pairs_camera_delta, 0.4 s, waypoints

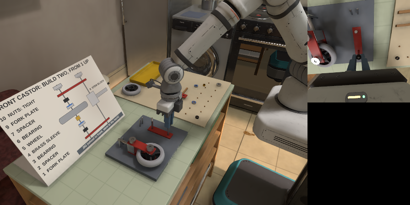R 58 78 857, 1 81 59, 51 -51 69, 14. Camera 1453, -1 -81 -59

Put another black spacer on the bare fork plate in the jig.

position x=+0 y=+32 z=+24 rotation rx=+0.3 ry=+0.3 rz=+0.3 grip=-7
